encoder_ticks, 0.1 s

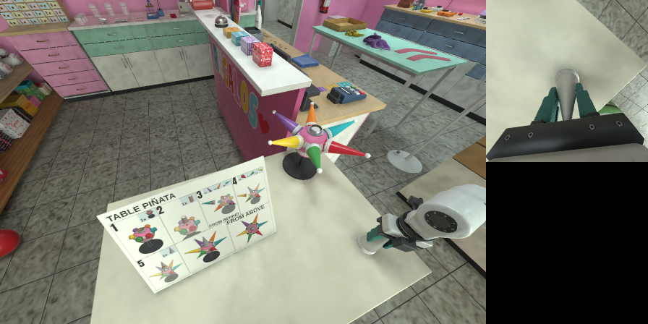R joints 118 81 -121 117 -113 67 51, 482 -274 847, 0 0 -100, -71 -71 0, 35. Torso joints 486. Base. Head -20 52. Camera 513 169 1400, 58 -21 -79, -34 -94 0
3389,2972,672,3379,757,2816,2632,35,486,0,0,2048,1821,2639

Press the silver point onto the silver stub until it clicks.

3390,2974,682,3386,762,2826,2633,0,486,0,0,2048,1822,2637
